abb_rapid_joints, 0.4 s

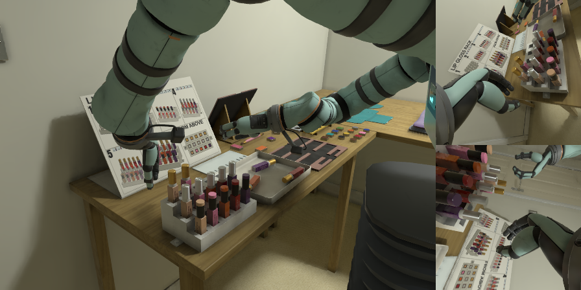R joints 47 31 -60 121 14 -104 49, 498 -65 185, 70 -45 -55, 65 72 24, 24, tips 13 21 105, 17 57 106, 4 57 105. L joints 113 54 -135 83 -9 32 93, 567 194 173, 0 0 -100, -46 89 0, 21, tips 13 -22 104, 18 -56 105, 4 -56 105. Torso joints 265. Base. Camera 224 652 466, 37 -85 -37, -92 -40 0
T_ROB_R: MoveAbsJ [47.5,31.2,-60.1,121.1,14.4,-103.6,49.0], vmax, fine, tool0;
T_ROB_R: g_MoveTo 23.7;
T_ROB_R: Set_thumb [12.8,21.1,104.6];
T_ROB_R: Set_index [17.4,57.3,105.8];
T_ROB_R: Set_middle [3.8,57.4,105.2];
T_ROB_L: MoveAbsJ [112.7,53.9,-135.3,83.1,-8.7,32.3,93.5], vmax, fine, tool0;
T_ROB_L: g_MoveTo 21.3;
T_ROB_L: Set_thumb [12.8,-22.3,104.3];
T_ROB_L: Set_index [18.2,-56.4,105.1];
T_ROB_L: Set_middle [3.7,-56.1,105.4];
Set_torso [264.7];
Set_base [0.0,0.0,0.0];

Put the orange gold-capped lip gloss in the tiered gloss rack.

T_ROB_R: MoveAbsJ [40.6,26.5,-51.8,120.5,18.9,-110.7,57.2], vmax, fine, tool0;
T_ROB_R: g_MoveTo 23.6;
T_ROB_R: Set_thumb [12.7,21.2,104.6];
T_ROB_R: Set_index [17.8,57.7,105.9];
T_ROB_L: g_MoveTo 21.6;
T_ROB_L: Set_thumb [13.0,-22.7,104.5];
T_ROB_L: Set_index [18.1,-56.5,105.2];
T_ROB_L: Set_middle [3.8,-56.4,105.6];
